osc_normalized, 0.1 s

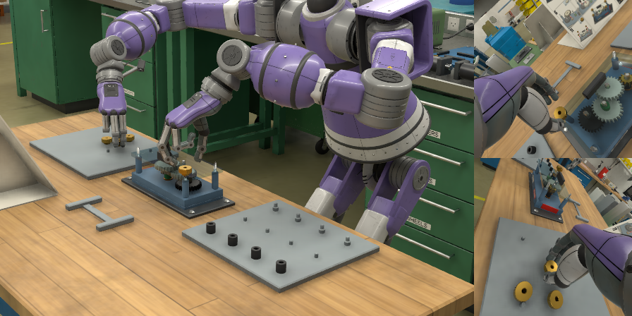R 478 -296 36, 0 0 -100, 49 87 0, 19, tips 16 30 124, 24 63 125, 7 63 126, -10 40 61. L 551 89 118, 0 0 -100, -94 34 0, 36, tips 15 -21 124, 24 -72 125, 6 -72 125, -10 -40 67. Base. Camera 1408 1311 662, -59 -73 -34, -78 63 1

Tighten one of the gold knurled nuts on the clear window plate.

[0.000, 0.009, 0.083, 0.000, 0.000, 0.000, 0.93, 0.000, 0.000, 0.000, 0.000, 0.000, 0.000, 0.000, 0.000, 0.000, 0.000, 0.000, 0.000, 0.000, 0.002, -0.038, -0.004, -0.004, -0.005, 0.25, 0.000, 0.000, 0.000, 0.000, 0.000, 0.000, 0.000, 0.000, 0.000, 0.000, 0.000, 0.000, 0.000, 0.000, 0.000]
